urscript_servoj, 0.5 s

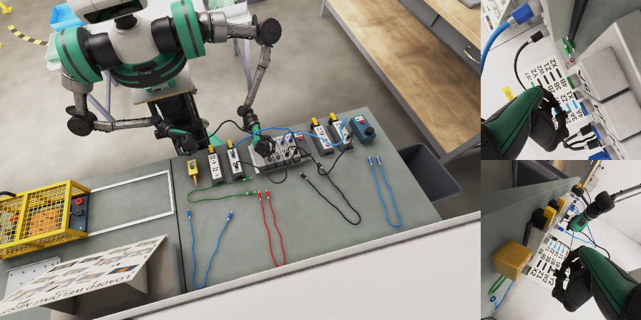R joints 19 36 -81 120 -61 -43 3, 353 54 127, 99 1 -16, 0 100 0, 1, tips 19 34 106, 19 57 107, 7 45 63, -10 43 56, -22 42 51. L joints 8 80 -57 116 -50 -58 46, 434 420 109, 62 75 -24, -77 64 0, 2, tips 18 -34 107, 18 -58 108, 7 -45 63, -11 -43 56, -22 -42 50. Torso joints 354. Base. Camera 888 234 992, -46 3 -89, 25 96 -9
servoj([0.3348, 0.6354, -1.4089, 2.0957, -1.0566, -0.7483, 0.0507]) # right
rq_move(251) # right
set_thumb([0.019, 0.034, 0.106]) # right
set_index([0.019, 0.057, 0.107]) # right
set_middle([0.007, 0.045, 0.063]) # right
set_ring([-0.010, 0.043, 0.056]) # right
set_little([-0.022, 0.042, 0.051]) # right
servoj([0.1335, 1.3983, -0.9890, 2.0265, -0.8687, -1.0101, 0.8108]) # left
rq_move(250) # left
set_thumb([0.018, -0.034, 0.107]) # left
set_index([0.018, -0.058, 0.108]) # left
set_middle([0.007, -0.045, 0.063]) # left
set_ring([-0.011, -0.043, 0.056]) # left
set_little([-0.022, -0.042, 0.050]) # left
set_torso([0.354])
set_base([0.000, 0.000, 0.0000])

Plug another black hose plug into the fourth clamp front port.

servoj([0.3344, 0.6356, -1.4087, 2.0956, -1.0582, -0.7480, 0.0523]) # right
rq_move(255) # right
set_thumb([0.021, 0.050, 0.098]) # right
set_index([0.022, 0.042, 0.098]) # right
set_ring([-0.011, 0.043, 0.056]) # right
set_little([-0.021, 0.042, 0.051]) # right
servoj([0.1499, 1.3847, -0.9745, 1.9593, -0.8731, -0.9524, 0.8377]) # left
rq_move(255) # left
set_thumb([0.019, -0.042, 0.103]) # left
set_index([0.019, -0.052, 0.105]) # left
set_middle([0.007, -0.045, 0.062]) # left
set_ring([-0.011, -0.043, 0.055]) # left
